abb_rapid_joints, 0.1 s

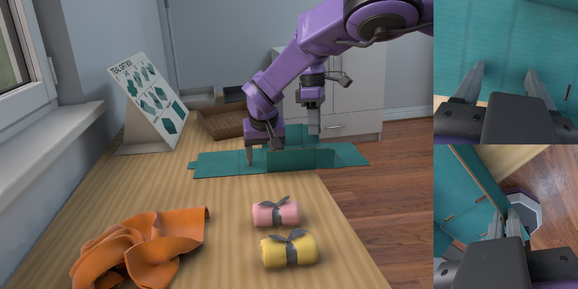R joints 132 5 25 102 -15 -44 50, 478 -93 826, -3 10 -99, -6 -99 -10, 8. L joints 106 21 47 81 -39 -43 -24, 586 56 799, 13 -38 -92, -95 -32 0, 65. Torso joints 686. Base. Camera 364 884 1172, 36 -86 -35, -93 -35 -11
T_ROB_R: MoveAbsJ [132.0,4.9,25.2,101.7,-14.9,-43.6,50.4], vmax, fine, tool0;
T_ROB_R: g_MoveTo 8.5;
T_ROB_L: MoveAbsJ [106.2,20.6,46.8,80.8,-38.5,-43.0,-24.3], vmax, fine, tool0;
T_ROB_L: g_MoveTo 64.9;
Set_torso [685.7];
Set_base [0.0,0.0,0.0];

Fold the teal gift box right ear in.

T_ROB_R: MoveAbsJ [132.5,2.9,24.5,101.3,-11.8,-42.9,59.5], vmax, fine, tool0;
T_ROB_R: g_MoveTo 9.0;
T_ROB_L: MoveAbsJ [105.7,20.3,46.5,80.6,-38.7,-42.8,-24.4], vmax, fine, tool0;
T_ROB_L: g_MoveTo 65.0;
